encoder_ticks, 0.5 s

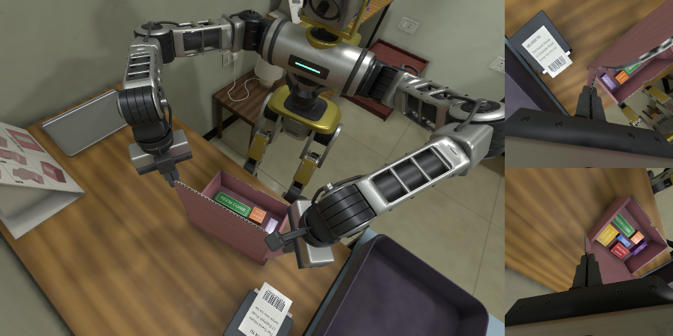R joints 96 28 -83 70 -82 93 -9, 545 -131 987, 2 16 -99, -80 59 8, 2. L joints 119 28 -125 72 -52 74 -21, 544 167 985, 2 -17 -99, -80 -60 8, 2. Torso joints 357. Base. Camera 753 133 1500, -54 -20 -82, -48 87 11
3135,2364,1103,2849,1112,3111,1940,2,3399,2365,627,2871,1459,2886,1812,2,357,0,0,2048

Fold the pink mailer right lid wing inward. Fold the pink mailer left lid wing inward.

3155,2426,1074,3084,1023,3044,2380,0,3474,2418,612,3109,1309,2767,2277,0,356,0,0,2048
